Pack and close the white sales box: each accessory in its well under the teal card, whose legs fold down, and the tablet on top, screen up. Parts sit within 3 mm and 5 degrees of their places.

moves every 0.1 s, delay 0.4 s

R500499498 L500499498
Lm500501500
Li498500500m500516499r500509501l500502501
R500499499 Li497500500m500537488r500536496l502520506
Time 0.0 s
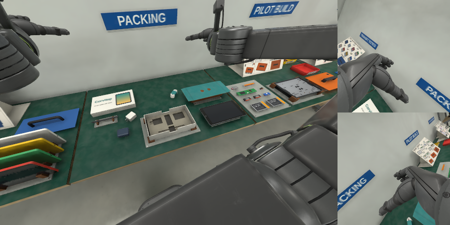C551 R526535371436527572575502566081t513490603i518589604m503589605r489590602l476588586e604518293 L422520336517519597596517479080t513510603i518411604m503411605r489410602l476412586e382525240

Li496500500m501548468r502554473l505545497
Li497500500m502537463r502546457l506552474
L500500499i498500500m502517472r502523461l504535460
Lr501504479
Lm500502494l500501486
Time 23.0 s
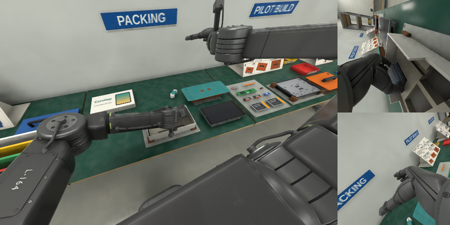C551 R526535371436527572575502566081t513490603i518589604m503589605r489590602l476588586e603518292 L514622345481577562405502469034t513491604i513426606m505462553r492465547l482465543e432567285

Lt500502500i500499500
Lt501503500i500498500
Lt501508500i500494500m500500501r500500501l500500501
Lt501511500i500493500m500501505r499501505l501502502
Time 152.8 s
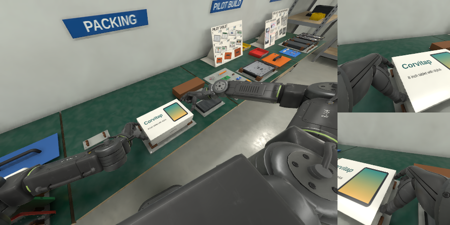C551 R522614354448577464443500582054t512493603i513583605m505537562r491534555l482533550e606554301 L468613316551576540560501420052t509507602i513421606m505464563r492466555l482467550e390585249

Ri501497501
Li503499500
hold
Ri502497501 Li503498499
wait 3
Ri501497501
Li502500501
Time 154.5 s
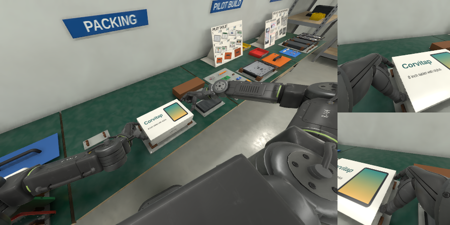C551 R522614355448577464443500582054t512493603i513582606m505537562r491534555l482533550e606554301 L468613316551576540560501420052t510507602i513420606m505464563r492466555l482467550e390585249

Ri502498501
hold
Ri502497501 Li501502501
hold
Li501503501
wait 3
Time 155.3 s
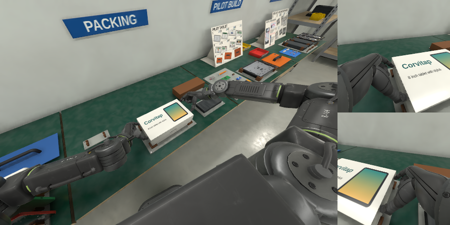C551 R522614355448577464443500582053t513493603i513582606m505537562r491534555l482533550e606554301 L468613316551576540560501420052t510507602i513420606m505464563r492466555l482467550e390585249

Ri502498500 Li502501500
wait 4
Ri502497501
Ri502496501 Li502502501
hold
Ri502495501
hold
hold
Ri502495502
Li501501500
Li501500500
hold
Ri502497500 Li502500500
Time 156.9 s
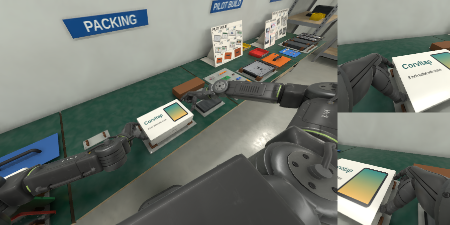C551 R522614355448577464444500583053t513493603i513580606m505537562r491534555l482533550e606554301 L468613316551576540561501420052t510507602i513421606m505464563r492466555l482467550e390585249

Ri501499500
Ri501500500 Li502500500
hold
Ri502501500
R497498496 L501502498500501499500
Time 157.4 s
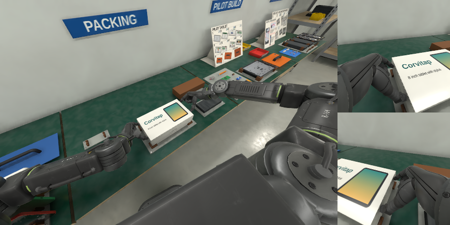C551 R522614355447577464444500583052t513493603i513579606m505537562r491534555l482533550e606554301 L468613316551576540560501420052t510507602i513421606m505464563r492466555l482467550e390585249

R498497493500499500500i502502499 L500503496500504499500
R497497490499498500500 L501504496500506499500
R492497487 L506504500i502502501
R488498487 L510503503
Li504504501
R491501491500499501500i507496502 L510502503
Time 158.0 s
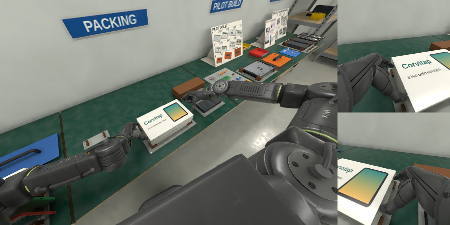C551 R522614354448577464443500582052t513494603i513581606m505537562r491534555l482533550e606554300 L468613316552576539559501420052t510507603i513420605m505464563r492466555l482467550e390585248

R500500500500500500500i507494503 L500500500500500500500i507504502
Ri508492503 Li508505502
Ri508491503 L498500499500501500500
Ri507491503 Li509506502
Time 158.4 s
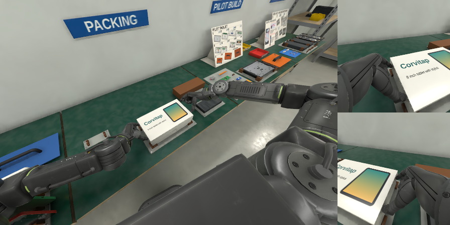C550 R522613353448578464443500582054t507495602i509586603m505537562r491534555l482533550e607554301 L469614317553576538557501418052t508506602i509418605m505464563r492466555l482467550e390585249

Li509506502
Ri506492502
Li507505501
hold
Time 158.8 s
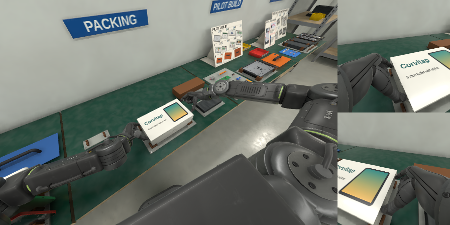C551 R522613354448578465444500583054t510494602i512584605m505537562r491534555l482533550e607554300 L469614316552577537557501418053t509507602i510418605m505464563r492466555l482467550e390585249

hold
hold
hold
hold
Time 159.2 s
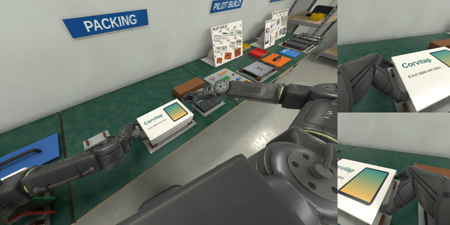C551 R523613354448578465444500583054t512493603i513583605m505537562r491534555l482533550e607554300 L468614316552577537558501418054t513508603i514419606m505464563r492466555l482467550e390585248

Li505505501
Ri505492502
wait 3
Li504505502
hold
hold
Li504505501
Li504504501
Li504503500
hold
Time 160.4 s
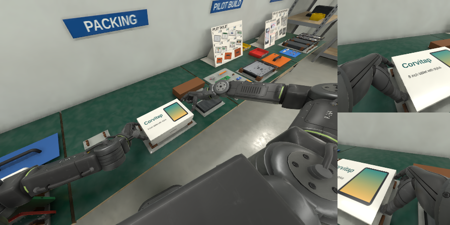C551 R523613354448578465444500583054t512493603i513583605m505537562r491534555l482533550e607554300 L468614316552577538558501418053t513508603i514420606m505464563r492466555l482467550e390585248

Li504502500
Li504502501
L502500500i504503501
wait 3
Li504504501
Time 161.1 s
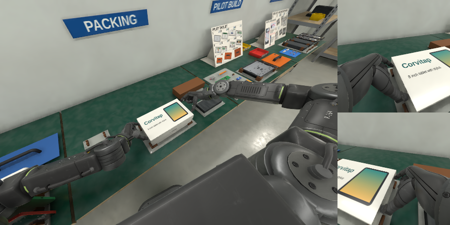C551 R523613354448578465444500583054t512493603i513583605m505537562r491534555l482533550e607554300 L468614316552577537558501418053t512507603i513419606m505464563r492466555l482467550e390585248

hold
hold
hold
Li504505501
Ri504492502
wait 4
Ri504493502
hold
Ri504493501
Ri504494501
Ri504495501
hold
hold
Ri504494502
hold
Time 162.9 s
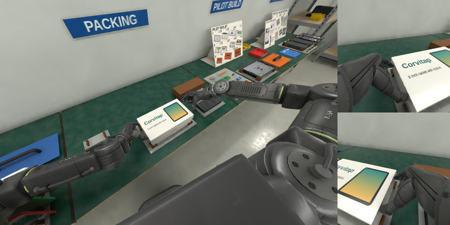C551 R523613354448578465444500583054t512493603i513583605m505537562r491534555l482533550e607554300 L468614316552577537558501418053t512508603i513420606m505464563r492466555l482467550e390585248

hold
Ri504494501
hold
Ri504495501
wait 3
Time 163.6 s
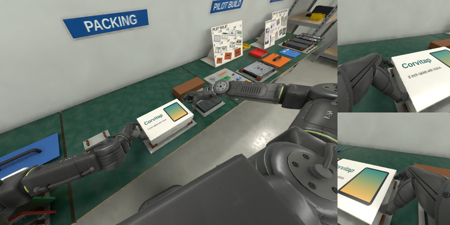C551 R523613354448578465444500583054t512493603i513583606m505537562r491534555l482533550e607554300 L468614316552577537558501418053t512507603i513420606m505464563r492466555l482467550e390585248

Ri504494502
hold
Ri504493502
hold
Ri504494501
hold
Ri504495501
hold
Ri504494502
hold
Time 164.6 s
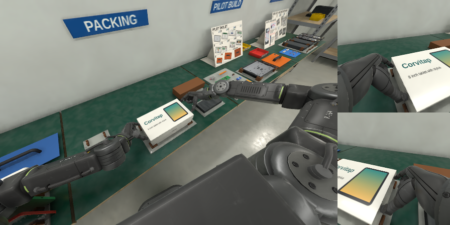C551 R523613354448578465444500583054t512493603i513583606m505537562r491534555l482533550e607554300 L468614316552577537558501418053t513508603i513420606m505464563r492466555l482467550e390585248

Ri504493502
hold
Ri504494501
hold
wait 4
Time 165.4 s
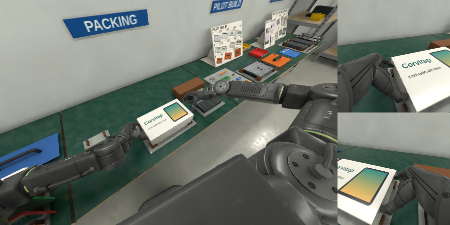C551 R523613354448578465444500583054t512493603i513583606m505537562r491534555l482533550e607554300 L468614316552577537558501418053t513508603i513420606m505464563r492466555l482467550e390585248

Ri504493502 Li505505502
R496499496
R499498498i504492502 L499499497
R502496501 L496497495
R503490501 L495491494i504504501
R502482499 L496484495t500501501i503502500
R499479497t499498501i502498500 L501480498t497503501i500499500
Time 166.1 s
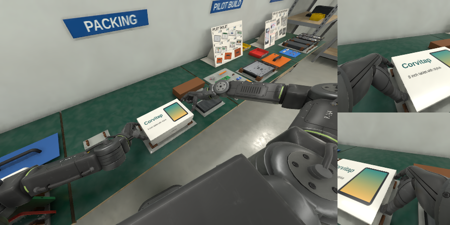C551 R523613354448578465444500583054t512493603i513583605m505537562r491534555l482533550e607554300 L468614316552577537558501418053t513507603i513420606m505464563r492466555l482467550e390585248

R495480494t497497501i501500500 L505480502i497490498e502489512
R488486491500499501500i499506499 L511485506t498502500i496488497
R483493487t498498500i497511498 L515492509500500499500i496491497
R482499486499499501500i496511497 L517498510
